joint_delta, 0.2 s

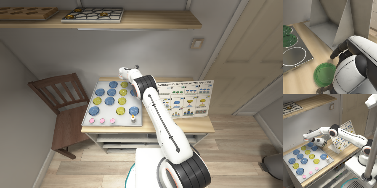R joints -24 69 55 -70 109 151, 707 86 38, 35 -40 -85, -76 -65 0, 70, tips 22 4 176, 21 129 178, 9 62 105, -14 57 93, -30 55 85. Torso joints 586. Base. Head 0 50. Camera 19 158 828, 64 0 -77, 0 -100 0

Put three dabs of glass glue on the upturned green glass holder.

R502480511498508477501t500500500i500500500m500500499r500500500l500500500 B500500500
